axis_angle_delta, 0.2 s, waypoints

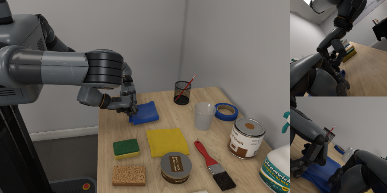R 458 -33 40, 42 1 -91, 91 0 42, 0, tips 35 48 86, 23 37 119, 6 44 75, -13 41 66. L 447 39 19, 4 -53 -85, -7 84 -53, 0, tips 34 -45 86, 22 -33 117, 6 -44 75, -13 -40 67. Camera 392 -789 642, 14 82 -55, 99 -16 0

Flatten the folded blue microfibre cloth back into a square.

right position: -0.1 0.1 -0.5; thumb: -0.9 -0.1 -0.4; index: 0.1 0.9 0.4; middle: 0.0 0.0 0.1; ring: 0.0 0.0 0.0
left position: 0.3 -0.3 0.4; thumb: -1.0 0.1 -0.4; index: 0.1 -0.9 0.5; middle: 0.0 0.0 0.0; ring: 0.0 0.0 0.0
